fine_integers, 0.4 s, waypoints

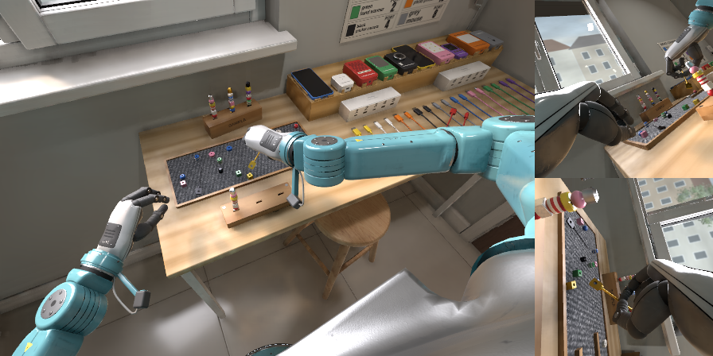R 541 -232 85, 57 -28 -77, 74 58 33, 0, tips 18 39 106, 20 51 108, 6 44 64. L 519 22 55, 50 -64 -59, -54 30 -79, 2, tips 15 -38 124, 21 -55 125, 4 -56 125. Base. Camera 166 -36 524, 52 -29 -80, -49 -87 0
54073,-23200,8485,11907,21429,407,0,1793,3881,10585,1958,5097,10765,606,4429,6419,51930,2152,5500,-11548,23785,-13198,243,1476,-3805,12420,2103,-5532,12535,424,-5563,12536,0,0,0

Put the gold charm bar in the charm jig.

49668,-20318,8930,6297,21359,256,0,1804,4147,10468,1998,4848,10611,606,4430,6409,51929,2147,5500,-11552,23784,-13194,234,1464,-3850,12425,2103,-5550,12541,427,-5591,12488,9,-19,0
